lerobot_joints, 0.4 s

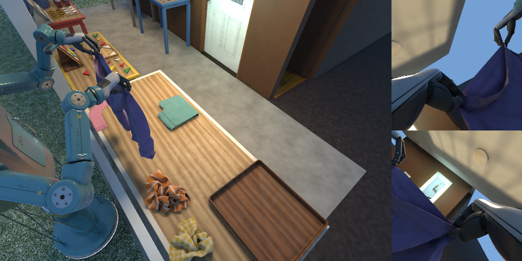R joints 82 51 -56 117 43 -60 48, 550 -160 1432, 61 22 -76, 72 27 64, 0, tips 15 39 125, 22 49 125, 3 48 126. L joints 57 27 -10 111 53 -76 4, 547 168 1431, 53 -36 -76, -63 43 -65, 0, tips 17 -43 123, 21 -56 126, 5 -53 125. Torso joints 501. Base. Camera 369 -844 1970, 40 49 -77, 80 -60 4
{"right_j1.pos": 82.4, "right_j2.pos": 50.9, "right_j3.pos": -55.6, "right_j4.pos": 117.1, "right_j5.pos": 43.5, "right_j6.pos": -59.9, "right_j7.pos": 47.7, "right_grip.pos": 0, "right_thumb_x.pos": 14.6, "right_thumb_y.pos": 38.9, "right_thumb_z.pos": 124.8, "right_index_x.pos": 21.6, "right_index_y.pos": 49.4, "right_index_z.pos": 125.4, "right_middle_x.pos": 2.8, "right_middle_y.pos": 47.9, "right_middle_z.pos": 125.9, "left_j1.pos": 56.7, "left_j2.pos": 26.7, "left_j3.pos": -10.5, "left_j4.pos": 110.6, "left_j5.pos": 53.3, "left_j6.pos": -76.3, "left_j7.pos": 4.4, "left_grip.pos": 0, "left_thumb_x.pos": 16.7, "left_thumb_y.pos": -42.6, "left_thumb_z.pos": 122.6, "left_index_x.pos": 21.2, "left_index_y.pos": -55.8, "left_index_z.pos": 126.1, "left_middle_x.pos": 5.3, "left_middle_y.pos": -52.8, "left_middle_z.pos": 124.6, "t1.pos": 500.6, "forward.pos": 0.0, "left.pos": 0.0, "turn_left.pos": 0.0}

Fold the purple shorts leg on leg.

{"right_j1.pos": 82.2, "right_j2.pos": 51.3, "right_j3.pos": -55.4, "right_j4.pos": 117.2, "right_j5.pos": 43.6, "right_j6.pos": -59.6, "right_j7.pos": 47.6, "right_grip.pos": 0, "right_thumb_x.pos": 20.2, "right_thumb_y.pos": 78.9, "right_thumb_z.pos": 103.1, "right_index_x.pos": 17.6, "right_index_y.pos": 22.8, "right_index_z.pos": 110.8, "right_middle_x.pos": 5.9, "right_middle_y.pos": 33.9, "right_middle_z.pos": 117.3, "left_j1.pos": 56.8, "left_j2.pos": 26.8, "left_j3.pos": -10.5, "left_j4.pos": 110.7, "left_j5.pos": 53.2, "left_j6.pos": -76.5, "left_j7.pos": 4.4, "left_grip.pos": 0, "left_thumb_x.pos": 20.5, "left_thumb_y.pos": -74.3, "left_thumb_z.pos": 104.9, "left_index_x.pos": 19.1, "left_index_y.pos": -28.8, "left_index_z.pos": 112.1, "left_middle_x.pos": 5.2, "left_middle_y.pos": -42.9, "left_middle_z.pos": 119.0, "t1.pos": 500.7, "forward.pos": -2.2, "left.pos": -15.6, "turn_left.pos": -3.4}
